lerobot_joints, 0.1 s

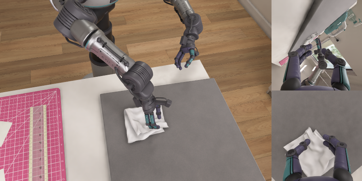R joints 117 40 28 58 -48 -42 77, 489 -362 905, 45 -3 -89, 17 -98 12, 25, tips 0 -19 96, 8 17 97, -8 18 97. L joints 73 1 103 46 132 34 -24, 466 -133 921, 23 -93 -29, 74 -3 67, 18, tips 0 15 96, 8 -14 97, -8 -14 97. Torso joints 275. Camera 583 -679 1510, -28 51 -82, 85 52 3
{"right_j1.pos": 117.1, "right_j2.pos": 40.4, "right_j3.pos": 28.2, "right_j4.pos": 58.1, "right_j5.pos": -47.8, "right_j6.pos": -41.6, "right_j7.pos": 76.7, "right_grip.pos": 30, "right_thumb_x.pos": 0.0, "right_thumb_y.pos": -18.7, "right_thumb_z.pos": 96.0, "right_index_x.pos": 7.6, "right_index_y.pos": 17.4, "right_index_z.pos": 97.0, "right_middle_x.pos": -7.6, "right_middle_y.pos": 17.7, "right_middle_z.pos": 96.9, "left_j1.pos": 72.8, "left_j2.pos": 0.8, "left_j3.pos": 103.4, "left_j4.pos": 46.5, "left_j5.pos": 131.7, "left_j6.pos": 34.4, "left_j7.pos": -23.6, "left_grip.pos": 22, "left_thumb_x.pos": 0.0, "left_thumb_y.pos": 15.0, "left_thumb_z.pos": 96.0, "left_index_x.pos": 7.6, "left_index_y.pos": -14.2, "left_index_z.pos": 97.0, "left_middle_x.pos": -7.6, "left_middle_y.pos": -14.2, "left_middle_z.pos": 97.0, "t1.pos": 274.5}

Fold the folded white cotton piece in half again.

{"right_j1.pos": 114.5, "right_j2.pos": 41.6, "right_j3.pos": 32.7, "right_j4.pos": 55.4, "right_j5.pos": -45.9, "right_j6.pos": -44.4, "right_j7.pos": 65.6, "right_grip.pos": 30, "right_thumb_x.pos": 0.0, "right_thumb_y.pos": -18.6, "right_thumb_z.pos": 96.0, "right_index_x.pos": 7.6, "right_index_y.pos": 18.1, "right_index_z.pos": 97.0, "right_middle_x.pos": -7.6, "right_middle_y.pos": 17.6, "right_middle_z.pos": 96.9, "left_j1.pos": 72.8, "left_j2.pos": 0.8, "left_j3.pos": 103.4, "left_j4.pos": 46.5, "left_j5.pos": 131.7, "left_j6.pos": 34.4, "left_j7.pos": -23.6, "left_grip.pos": 21, "left_thumb_x.pos": 0.0, "left_thumb_y.pos": 14.5, "left_thumb_z.pos": 96.6, "left_index_x.pos": 7.6, "left_index_y.pos": -13.9, "left_index_z.pos": 97.1, "left_middle_x.pos": -7.6, "left_middle_y.pos": -13.9, "left_middle_z.pos": 97.1, "t1.pos": 274.5}
